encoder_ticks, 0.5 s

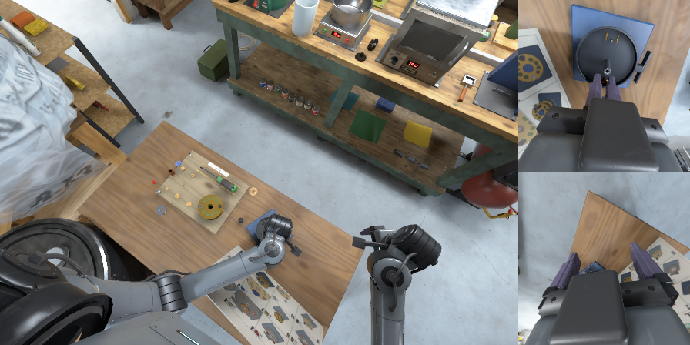R joints 1 16 -19 113 40 -114 40, 401 -245 252, 0 0 -100, -86 -52 0, 94. L joints -4 -7 -37 81 46 -79 54, 329 24 71, 0 0 -100, 88 -47 0, 13. Torso joints 707. Base. Camera 210 27 965, 33 18 -93, 47 -88 0
2059,2225,1837,3329,2506,754,2504,94,1997,1971,1623,2974,2570,1154,2662,13,707,0,0,2048

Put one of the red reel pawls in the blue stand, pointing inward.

2059,2225,1837,3329,2506,754,2504,94,1995,1963,1631,2963,2562,1167,2663,0,707,0,0,2048
